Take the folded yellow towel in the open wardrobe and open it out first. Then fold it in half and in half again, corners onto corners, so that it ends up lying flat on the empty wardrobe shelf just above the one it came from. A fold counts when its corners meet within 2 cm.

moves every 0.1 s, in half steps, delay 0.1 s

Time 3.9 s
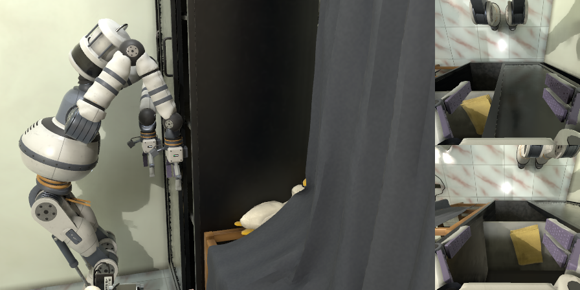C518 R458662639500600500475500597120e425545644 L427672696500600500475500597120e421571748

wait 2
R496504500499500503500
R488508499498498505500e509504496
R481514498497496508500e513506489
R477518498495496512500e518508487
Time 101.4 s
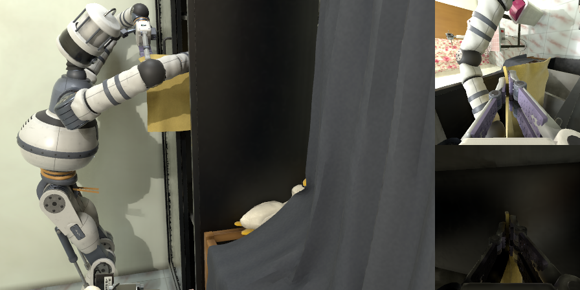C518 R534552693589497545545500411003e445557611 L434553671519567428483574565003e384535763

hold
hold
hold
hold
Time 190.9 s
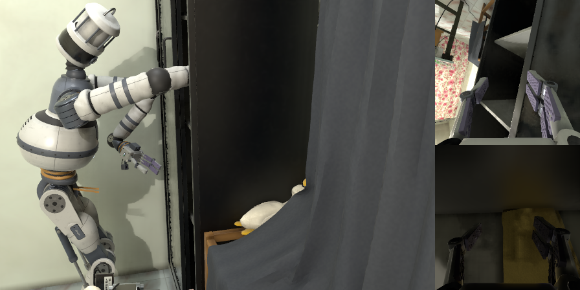C518 R536603684574563524525508403090e449566622 L426670698573538443553522582070e424594737

R415484455514512506500e475460414
R414482453514512506500e472468418
R415482455513510507500e472478427
R416480457513510507500e470482430
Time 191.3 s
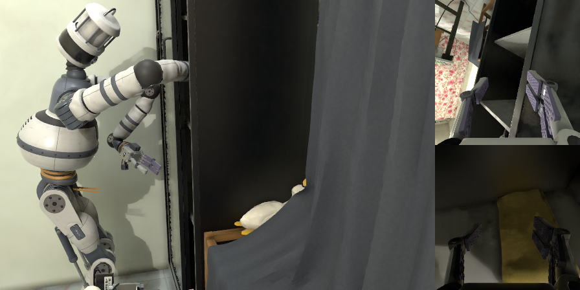C518 R519600675574563524516518403090e444557604 L426670698572538442553522582070e424594737

R414476458514512506500
R428490464511510508500
R461494479
hold
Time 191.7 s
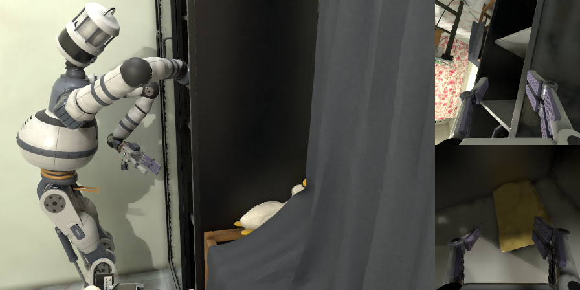C518 R504596667574563524509526404090e437553591 L426670698573538443553522582070e424594737

hold
hold
R468490485504506507497
R436482470509512513500
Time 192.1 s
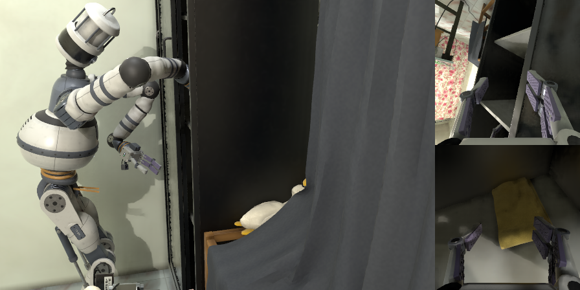C518 R503596666573564524508526404090e437553590 L426670698573538443553522582070e424594737

R418480461512516519500e467490456
R418486461511516521495e468494458
R419492462509516522500e469496460
R417494463509516522500e468496462
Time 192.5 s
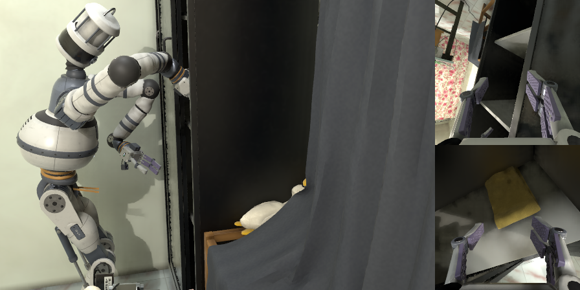C518 R487593659567571522495534406084e431551582 L426670698572538443553522582070e424594737

R415498464506516521500e472500467
R418504465504516522497e479506470
R417508468505516524500e482510473
R417510468505516524500e487516475
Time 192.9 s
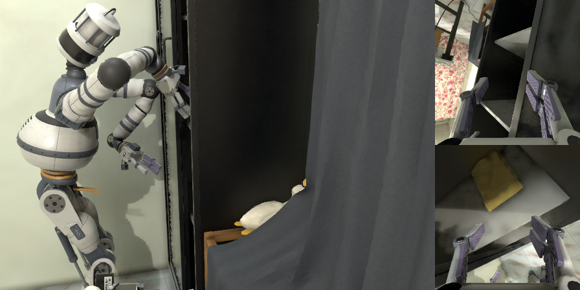C518 R471593651559578519480537409082e425551575 L426670698573538443553522582070e424594737

R414516467504516525500e490520476
R420518470503516523500e496522479
R447514479e497516486
R479504493501504506500e500506496
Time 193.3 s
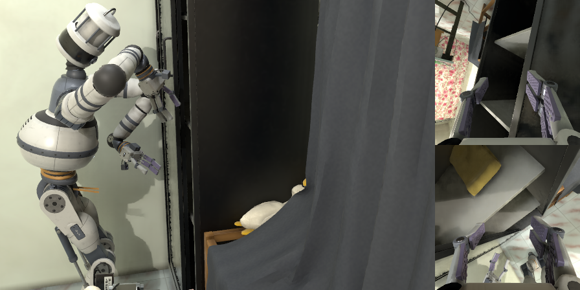C518 R455595645549586516465536413082e423555569 L426670698573538443553522582070e424594737

R497502499500502504500
hold
hold
hold
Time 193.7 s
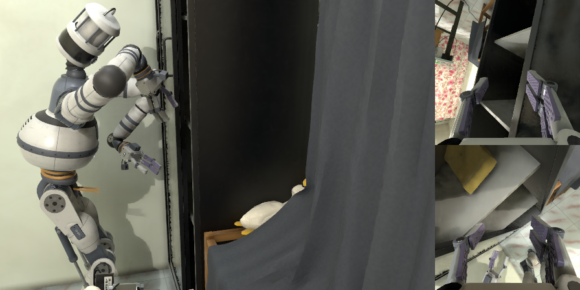C518 R453596645548587516464535414081e422556569 L426670698573538443553522582070e424594737

hold
hold
hold
hold
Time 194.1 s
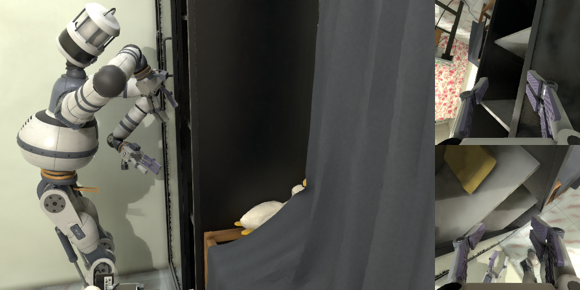C518 R453596645547587515464535414081e423556569 L426670698573538443553522582070e424594737

hold
hold
hold
hold
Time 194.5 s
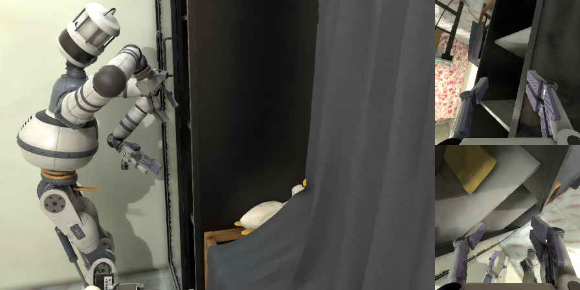C518 R453596645547587515464535414081e423556569 L426670698573538443553522582070e424594737

done
